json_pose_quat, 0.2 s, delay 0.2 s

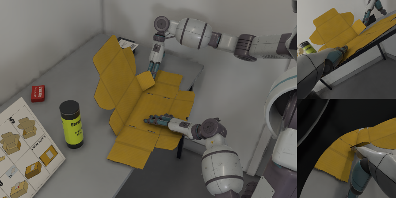R 753 -347 812, 1 -8 -100, -11 99 -8, 119, tips -2 -32 139, 36 177 120, 6 190 126. L 514 -6 743, 36 -1 -93, -93 -2 -36, 35, tips 73 -128 92, 38 -177 119, 6 -190 125. Base. Camera 172 929 1810, 33 -68 -65, -88 -47 4
{"right": {"position": [0.753, -0.347, 0.812], "rotation": [0.002, -0.054, 0.998, -0.042], "gripper": 0.119, "thumb": [-0.002, -0.032, 0.139], "index": [0.036, 0.177, 0.120], "middle": [0.006, 0.190, 0.126]}, "left": {"position": [0.514, -0.006, 0.743], "rotation": [0.126, -0.702, 0.688, -0.135], "gripper": 0.035, "thumb": [0.073, -0.128, 0.092], "index": [0.038, -0.177, 0.119], "middle": [0.006, -0.190, 0.125]}, "base": [0.000, 0.000, 0.000]}

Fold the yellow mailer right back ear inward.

{"right": {"position": [0.725, -0.335, 0.812], "rotation": [-0.001, -0.052, 0.998, -0.039], "thumb": [-0.002, -0.035, 0.138], "index": [0.038, 0.177, 0.120], "middle": [0.007, 0.189, 0.126]}, "left": {"position": [0.513, -0.005, 0.731], "rotation": [0.096, -0.710, 0.689, -0.107], "gripper": 0.020, "thumb": [0.069, -0.129, 0.092], "index": [0.037, -0.176, 0.121], "middle": [0.005, -0.171, 0.143]}}
